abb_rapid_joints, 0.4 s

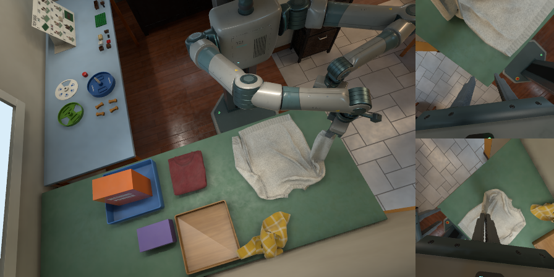R joints 109 -9 -100 59 112 -89 24, 634 159 305, 0 0 -100, 68 -74 0, 5. L joints 97 58 -99 137 91 -86 37, 425 266 166, 0 0 -100, -67 -74 0, 57. Torso joints 690. Base. Camera 898 -292 1244, -40 -4 -91, 27 95 -16
T_ROB_R: MoveAbsJ [109.2,-9.2,-99.6,58.9,112.5,-89.3,23.6], vmax, fine, tool0;
T_ROB_R: g_MoveTo 4.7;
T_ROB_L: MoveAbsJ [97.5,58.1,-98.7,137.2,90.6,-85.8,36.6], vmax, fine, tool0;
T_ROB_L: g_MoveTo 56.6;
Set_torso [689.9];
Set_base [0.0,0.0,0.0];

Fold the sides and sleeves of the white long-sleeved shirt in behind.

T_ROB_R: MoveAbsJ [109.2,-9.2,-99.6,59.0,112.5,-89.3,23.7], vmax, fine, tool0;
T_ROB_R: g_MoveTo 6.1;
T_ROB_L: MoveAbsJ [94.0,51.8,-99.1,140.7,86.8,-84.2,63.5], vmax, fine, tool0;
T_ROB_L: g_MoveTo 47.6;
Set_base [-0.2,0.0,0.0];
